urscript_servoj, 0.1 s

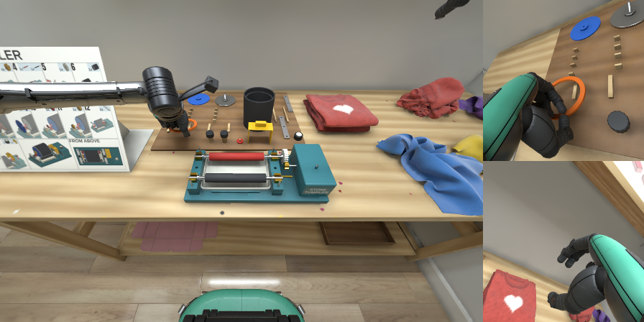R joints 96 67 -37 116 52 -87 43, 572 -322 353, 49 -8 -87, 85 -16 50, 48, tips 15 15 125, 24 78 126, 6 79 126, -10 40 66, -21 39 59. L joints 121 46 -110 110 55 -79 102, 597 177 47, 9 -3 -100, -86 -51 -7, 0, tips 17 -36 106, 19 -53 108, 6 -44 68, -10 -41 60, -22 -41 55. Torso joints 142. Base. Head 0 34. Camera 201 0 373, 65 0 -76, 0 -100 0
servoj([1.6684, 1.1664, -0.6464, 2.0172, 0.9156, -1.5219, 0.7561]) # right
rq_move(127) # right
set_thumb([0.015, 0.015, 0.125]) # right
set_index([0.024, 0.078, 0.126]) # right
set_middle([0.006, 0.079, 0.126]) # right
set_ring([-0.010, 0.040, 0.066]) # right
set_little([-0.021, 0.039, 0.059]) # right
servoj([2.1051, 0.8046, -1.9169, 1.9241, 0.9657, -1.3840, 1.7789]) # left
rq_move(255) # left
set_thumb([0.017, -0.036, 0.106]) # left
set_index([0.019, -0.053, 0.108]) # left
set_middle([0.006, -0.044, 0.068]) # left
set_ring([-0.010, -0.041, 0.060]) # left
set_little([-0.022, -0.041, 0.055]) # left
set_torso([0.142])
set_base([0.000, 0.000, 0.0000])
set_head([0.0015, 0.5997])

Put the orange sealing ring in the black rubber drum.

servoj([2.1109, 0.8131, -1.9138, 1.9328, 0.9731, -1.3787, 1.7594]) # left
rq_move(254) # left
set_thumb([0.018, -0.039, 0.105]) # left
set_index([0.019, -0.051, 0.107]) # left
set_ring([-0.010, -0.042, 0.059]) # left
